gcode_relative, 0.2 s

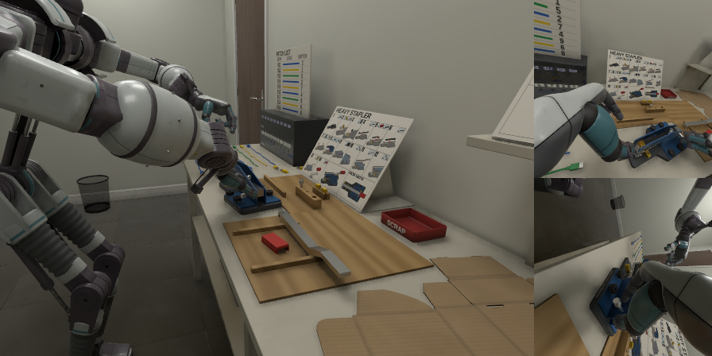R 609 -231 63, 67 27 -69, -36 93 1, 17, tips 22 32 153, 23 83 154, 9 55 88. L 545 83 191, 11 -69 -71, -99 -16 0, 34, tips 21 -20 153, 21 -95 154, 9 -55 93. Camera 534 -1143 385, 14 95 -30, 99 -14 0

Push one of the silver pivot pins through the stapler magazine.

T1 G91 G1 X0.0 Y0.0 Z0.0 A0.0 B0.0 C0.0 S14.5
T1 M100 (middle) 0.0 -0.2 2.7
T2 G91 G1 X0.0 Y0.0 Z0.0 A0.0 B0.0 C0.0 S34.5
